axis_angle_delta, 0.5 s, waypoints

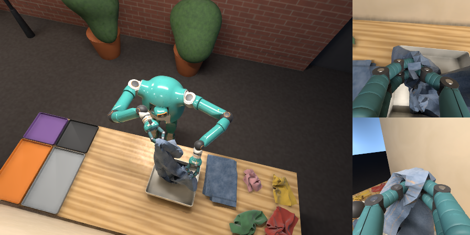R 519 125 1420, 70 71 -9, 71 -71 0, 0, tips 0 -12 145, 12 5 148, -12 5 148. L 580 367 1083, 71 0 -70, 0 -100 0, 0, tips 0 13 146, 12 -3 147, -12 -2 147. Base. Camera 921 254 2483, -48 -6 -87, -22 97 5

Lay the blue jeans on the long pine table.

right position: -0.1 0.0 0.1; rotation: 0.62 -0.74 -0.26 0.3; thumb: 0.0 2.7 -1.6; index: 0.0 -2.2 -1.3; middle: 0.0 -2.3 -1.3
left position: -0.1 -0.1 0.2; thumb: 0.0 -2.8 -1.6; index: 0.0 2.0 -1.2; middle: 0.0 2.3 -1.3
base: 0.0 0.0 0.0
